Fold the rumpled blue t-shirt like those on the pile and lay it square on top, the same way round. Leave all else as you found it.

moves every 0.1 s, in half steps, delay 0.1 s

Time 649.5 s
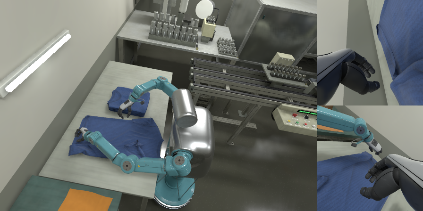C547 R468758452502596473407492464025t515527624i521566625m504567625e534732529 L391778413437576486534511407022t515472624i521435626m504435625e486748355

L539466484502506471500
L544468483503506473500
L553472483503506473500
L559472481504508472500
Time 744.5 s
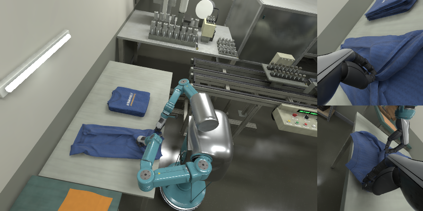C547 R537796451500600500438500421000t515538625i521551626m503547624e585738534 L504792414500600500586500449000t515452620i523445624m503447624e511732329

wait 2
L497506499
L496512498
L496514498
L496512498
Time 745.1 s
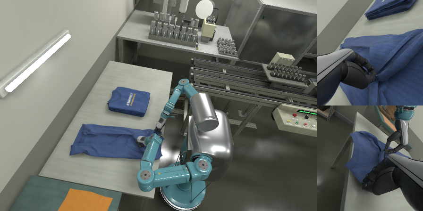C547 R537796451500600500438500421000t515538625i521551626m503547624e585738534 L503794413501600500586500449000t515452620i523445624m503447624e511733329

L497508499
hold
L500502500
hold
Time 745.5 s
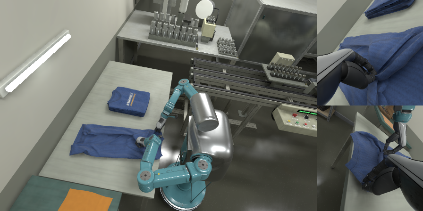C547 R537796451500600500438500421000t515538625i521551626m503547624e585738534 L503795413500600500586500449000t515452620i523445624m503447624e511734328

Lt503484492i497515493
Lt502493496i497508496m501502498
Lt501510502i498496500m501492500
Lt501522504i499487501m501487501
Lt501525504i499486501m501486501
hold
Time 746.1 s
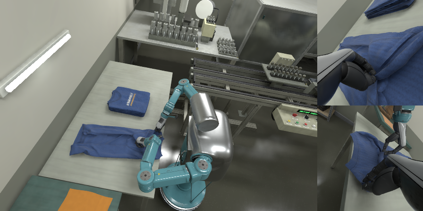C547 R537796451500600500438500421000t515538625i521551626m503547624e585738534 L503795413500600500586500449013t515465623i521437625m504437625e511734328

Lt500507500i500496500m500496500
Lt500501500
hold
hold
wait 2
